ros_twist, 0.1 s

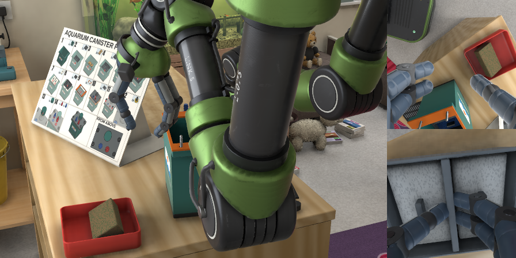R 526 -483 48, -4 5 -100, -61 79 6, 2, tips 0 -10 144, 12 9 146, -12 9 146. L 432 -1 291, 0 0 -100, 98 21 0, 40, tips 0 30 146, 12 -28 146, -12 -28 147. Base. Camera -134 695 672, 51 -76 -40, -83 -55 -2

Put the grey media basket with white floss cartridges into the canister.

right_twist: {linear: {x: 0.009, y: 0.007, z: 0.107}, angular: {x: 0.00, y: 0.00, z: 0.00}}
right_gripper: {position: 0.000}
right_thumb: {thumb_x: 0.000, thumb_y: -0.005, thumb_z: 0.012}
right_index: {index_x: 0.000, index_y: 0.000, index_z: 0.000}
right_middle: {middle_x: 0.000, middle_y: 0.000, middle_z: 0.000}
left_twist: {linear: {x: 0.000, y: 0.000, z: 0.000}, angular: {x: 0.00, y: 0.00, z: 0.00}}
left_gripper: {position: 0.041}
left_thumb: {thumb_x: 0.000, thumb_y: 0.000, thumb_z: 0.000}
left_index: {index_x: 0.000, index_y: 0.000, index_z: 0.000}
left_middle: {middle_x: 0.000, middle_y: 0.000, middle_z: 0.000}
cmd_vel: {linear: {x: 0.000, y: 0.000}, angular: {z: 0.00}}
